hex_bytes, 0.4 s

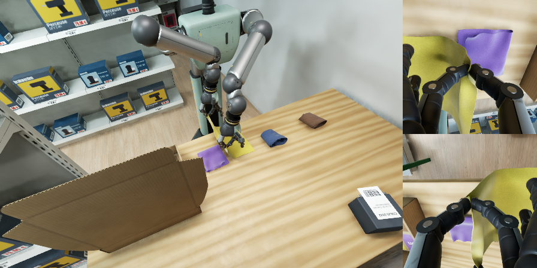R -48 667 733, -19 98 -7, 92 20 35, 0, tips 0 -6 145, 23 78 145, 0 6 148, -23 78 145. L 35 685 524, -19 98 -7, -92 -21 -34, 0, tips 0 7 146, 23 -77 145, 0 -5 148, -23 -77 145. Base. Camera 805, -9 74 66, 99 12 0

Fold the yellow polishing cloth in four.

8018E37F5771800800FFF80080080080080080080080080080080080080273C80088E7FB800FEC800800800800800800800800800800800800800800800
